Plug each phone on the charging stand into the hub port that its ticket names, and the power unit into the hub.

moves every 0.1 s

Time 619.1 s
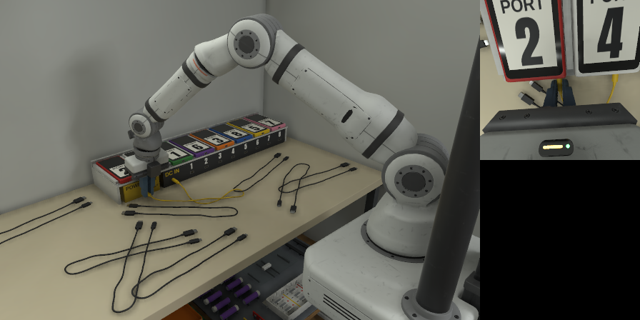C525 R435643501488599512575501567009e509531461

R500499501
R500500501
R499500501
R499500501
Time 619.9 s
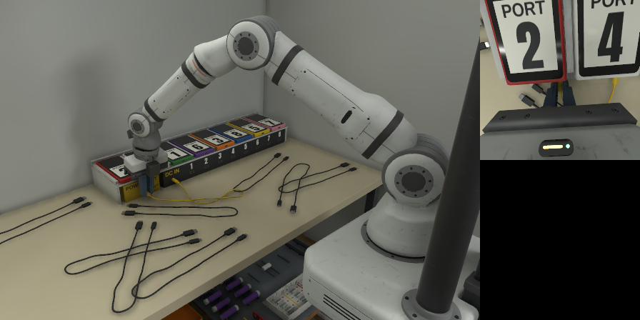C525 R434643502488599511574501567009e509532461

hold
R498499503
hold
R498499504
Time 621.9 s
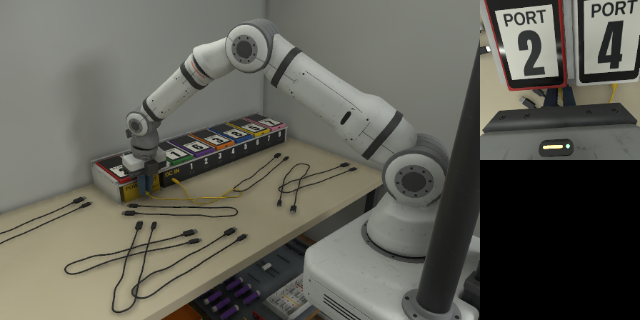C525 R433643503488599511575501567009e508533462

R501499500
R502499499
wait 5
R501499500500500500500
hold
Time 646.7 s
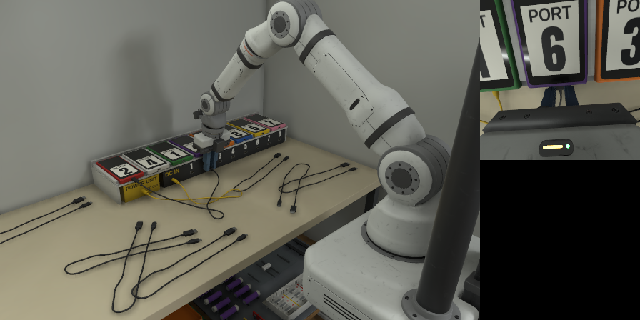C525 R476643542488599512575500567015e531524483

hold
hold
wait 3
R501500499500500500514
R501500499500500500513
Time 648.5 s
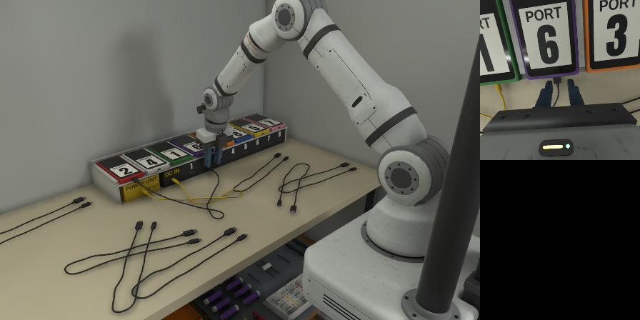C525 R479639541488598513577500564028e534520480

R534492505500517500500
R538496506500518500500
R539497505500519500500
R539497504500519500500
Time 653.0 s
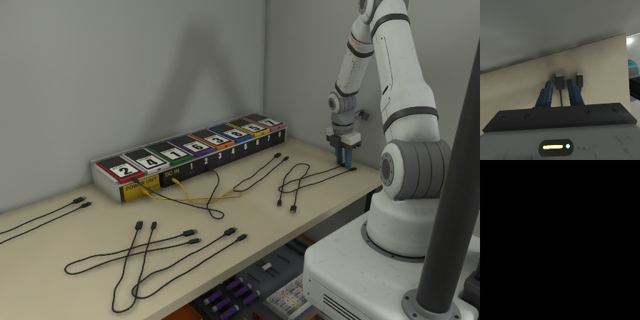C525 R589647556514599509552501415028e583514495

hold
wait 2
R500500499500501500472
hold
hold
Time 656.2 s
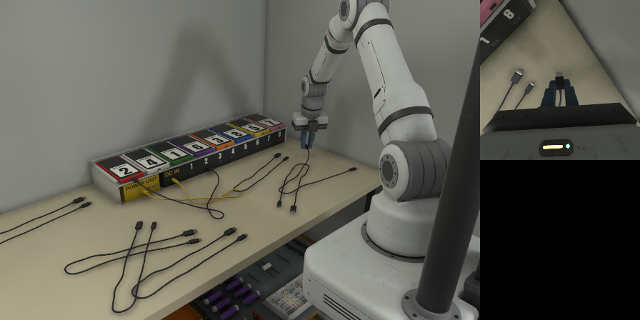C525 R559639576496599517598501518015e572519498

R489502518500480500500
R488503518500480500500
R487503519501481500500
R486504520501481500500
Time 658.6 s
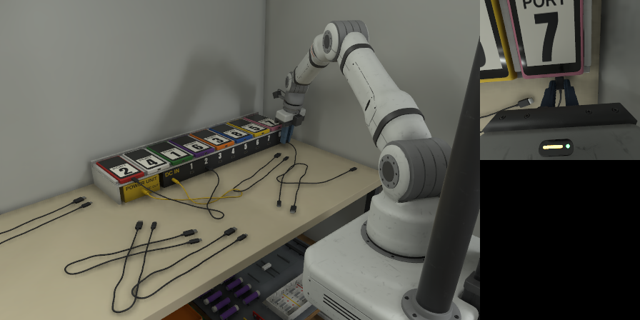C525 R543643597487598512574501567015e567539511

hold
R499499501
R499499501
R498499501
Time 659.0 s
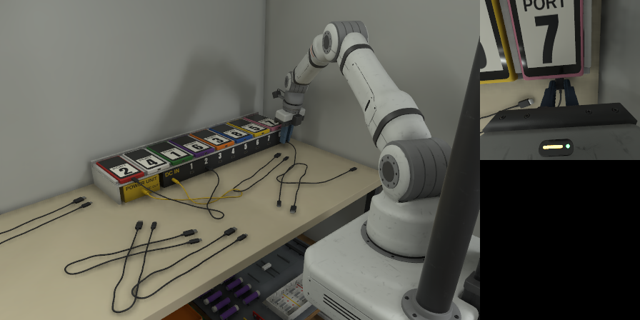C525 R543643598488599512574501567015e567539511

R498499502501500500500
R498499502
R498498502
R498498502
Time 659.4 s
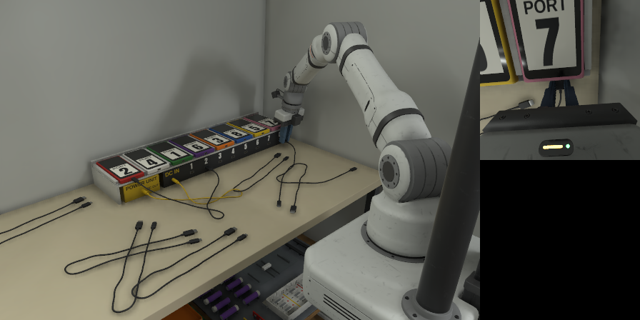C525 R543643598488599512575501567015e566540511

R497498502
R497499503
R497499503
R496499503
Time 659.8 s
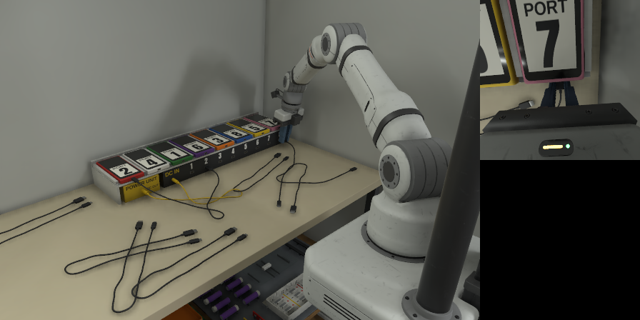C525 R542643599488599512575501567015e566540512

R496499504
R496500504
R496500505
R496500505
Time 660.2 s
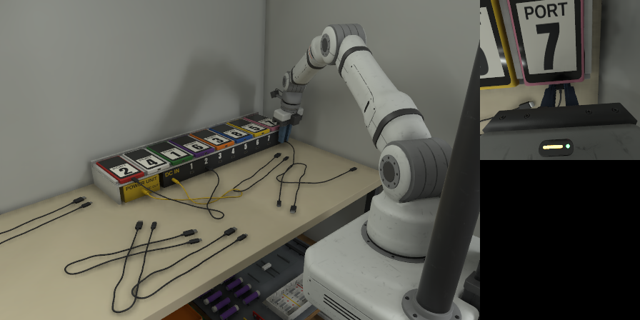C525 R542643599488599512575501567015e566541512

hold
R497499504
hold
hold
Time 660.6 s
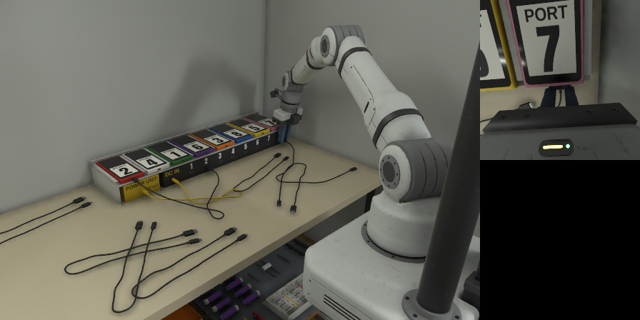C525 R541643599488599511575501567015e566542512

R498499502
R499499501
hold
R500498500
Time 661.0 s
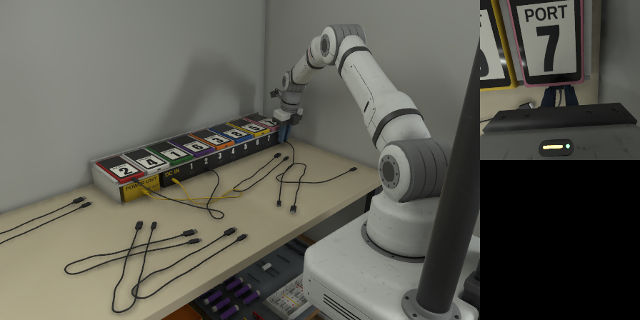C525 R541643599488599512575501567015e566541512

hold
hold
hold
hold
hold
R500499500500500500500
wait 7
R500500500500500500514
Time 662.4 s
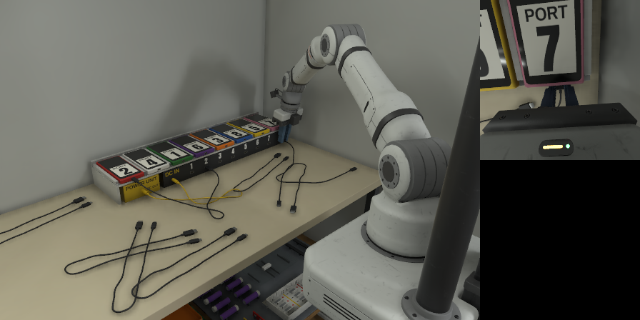C525 R541643599488599512575501567015e566541512

R500500500500500500513
hold
hold
hold
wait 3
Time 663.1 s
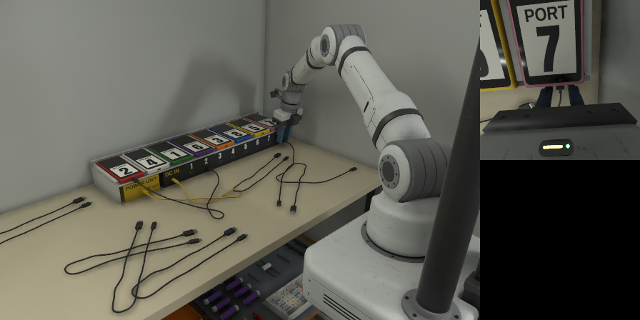C525 R541643600488599512575501567028e566541512

R501494499
R502488497500501500500
R502483494501505500500
R501483490500510500500
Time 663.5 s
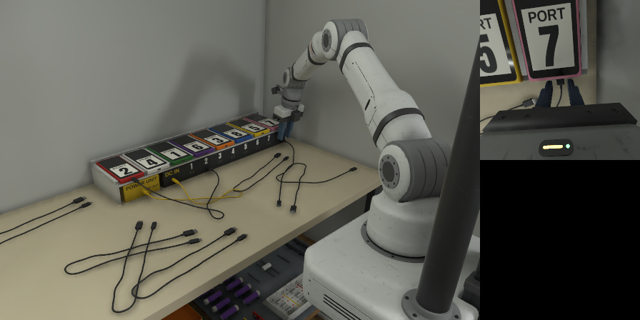C525 R542639598488599513576501565028e566538510

R498487489500515500500
R496492488500518500500
R495498488500519500500
R495499489500519500500
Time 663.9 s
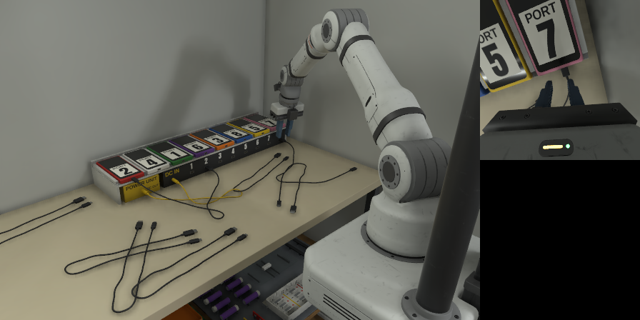C525 R541636593492598515590501543028e565531506

R495501488500520500500
R495501488500520500500
R496500487500520500500
R496500487500519500500
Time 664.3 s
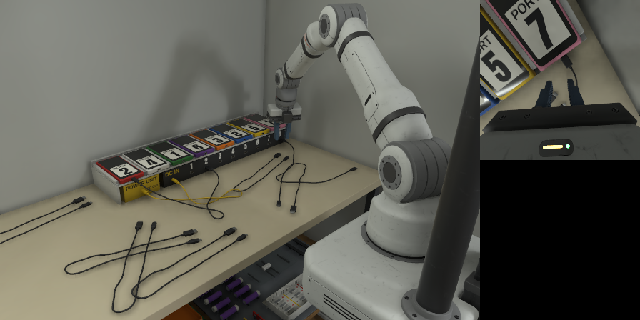C525 R539636589496598517598501520028e563528504

R496500487500519500500
R496500487500520500500
R497500488500520500500
R497500487500520500500
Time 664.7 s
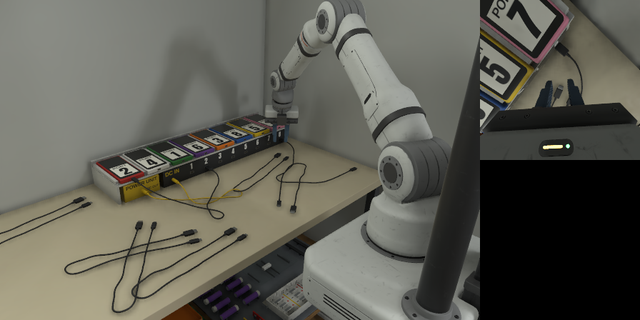C525 R538636584501598518600501492028e560526501

R495500487500519500500
R495500487500519501500
R496501488500520500500
R496503488499520500500
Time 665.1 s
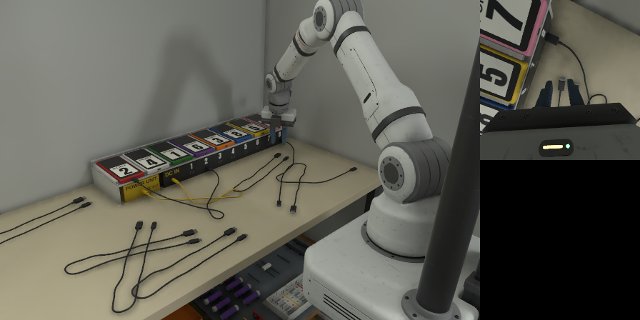C525 R536637579506598517593501462028e558524499

R496505488499518500500
R497508489500515500500
R499510493500509500500
R499511497
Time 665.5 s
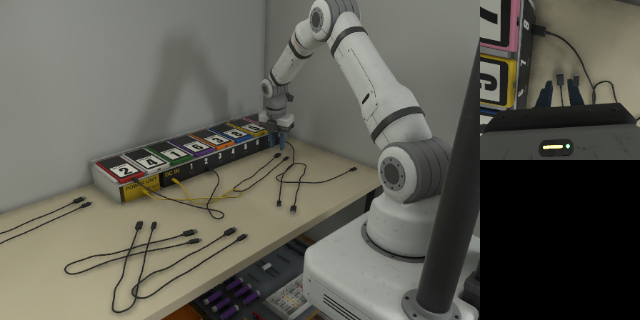C525 R535640575508599515585501447028e556524498

R500508500
hold
R500500500
hold
hold
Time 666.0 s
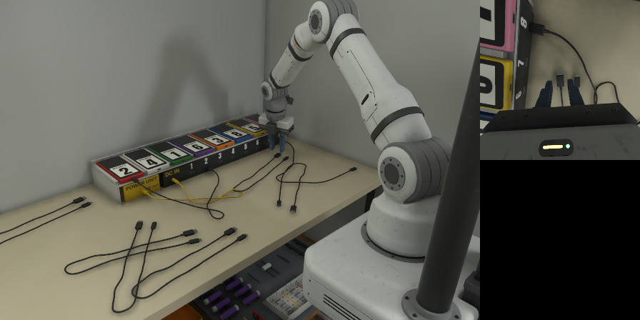C525 R535642575508599515585501447028e556525499

hold
R500500499
R500502499
R500504499
R500506499500501500500
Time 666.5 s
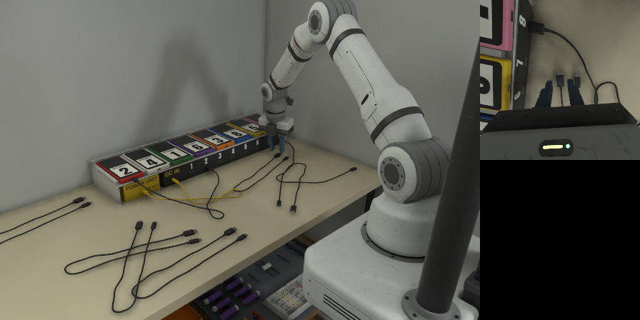C525 R534643575508599515585501447028e555526499

R500506500
R500506500
R500506500
R500506499
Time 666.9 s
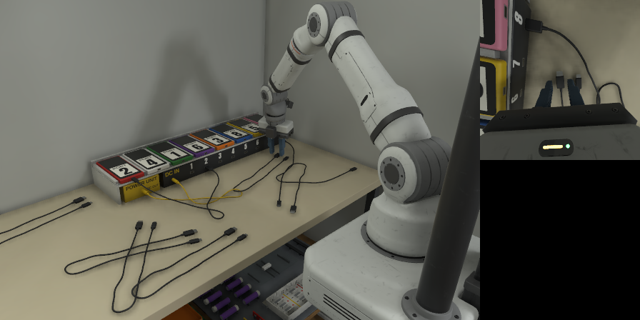C525 R534645575508599515584501446028e555527500

R500505499
R500503500
R500502500
hold
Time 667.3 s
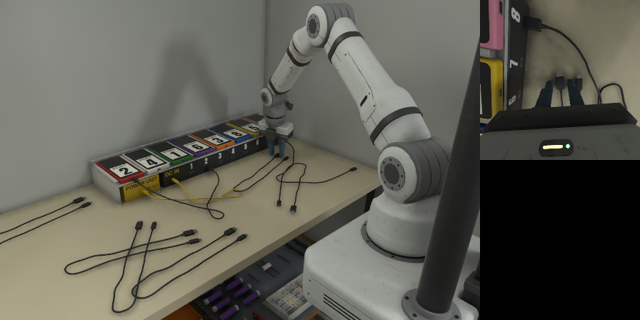C525 R534647575508599515584501446028e555528501

hold
hold
R500500500500500500472
hold
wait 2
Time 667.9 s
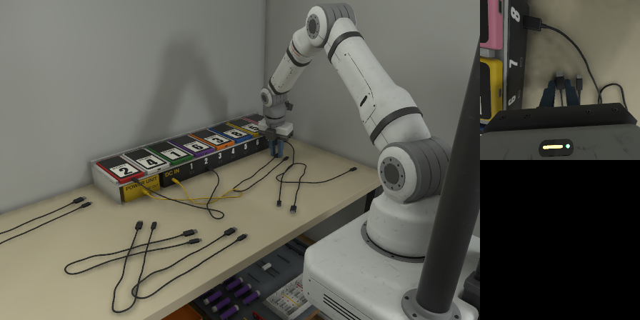C525 R534647575508599515584501446018e555528501

hold
hold
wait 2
R501497500500498500500
R501494501500496500500
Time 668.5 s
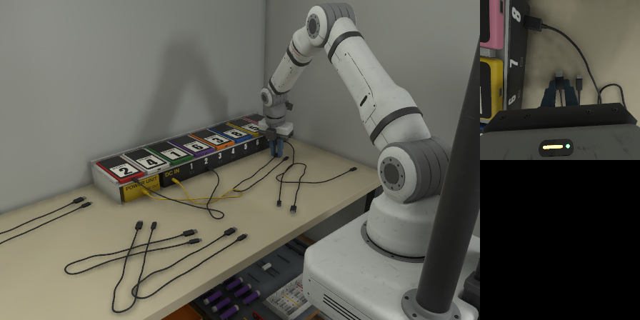C525 R534646575508599515585501448015e555528501

R501490502500492500500
R501489503500488500500
R501491504500484500500
R501495505500482500500
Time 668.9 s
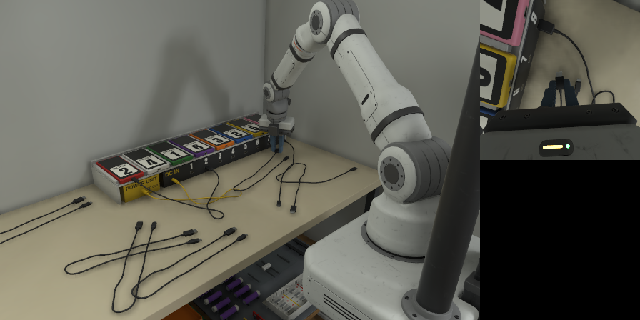C525 R535643576505599516593501464015e556526500

R501497505500482500500
R502497504500482500500
R502497504500481500500
R502498504500481500500
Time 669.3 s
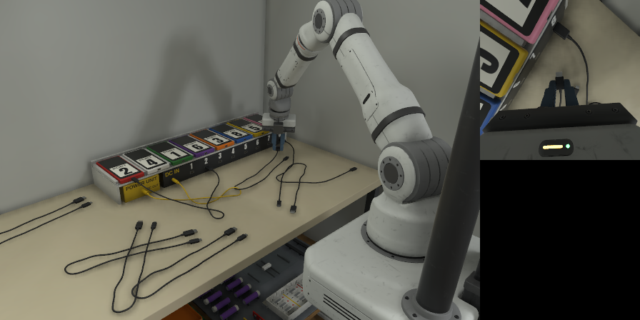C525 R535641578501599517599501489015e558525500

R501500505500481500500
R501500505500482500500
R502500505500482500500
R502499504500482500500
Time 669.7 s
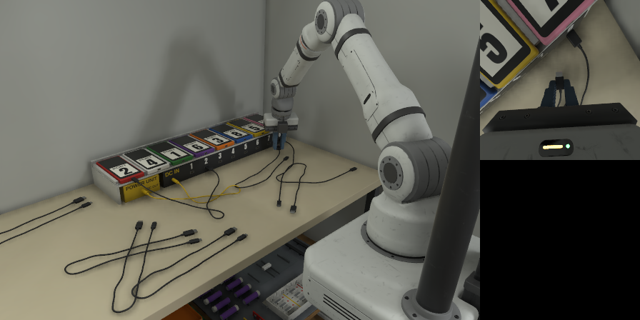C525 R536642580497599517599501514015e560526501

R501500504500481500500
R500500505500481500500
R501501506500481500500
R501500505500481500500
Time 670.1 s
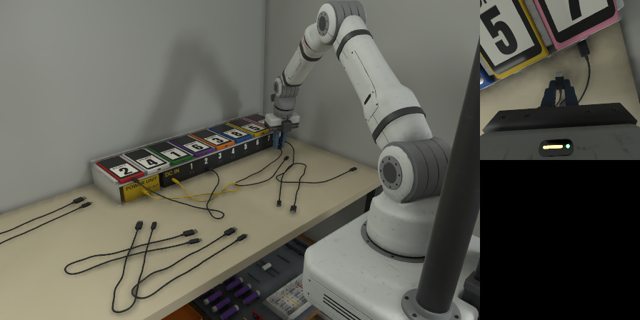C525 R536642582493599515592501540015e561527502

R500500505500481500500
R498500506500482501500
R496502508500484500500
R495502510500486500500
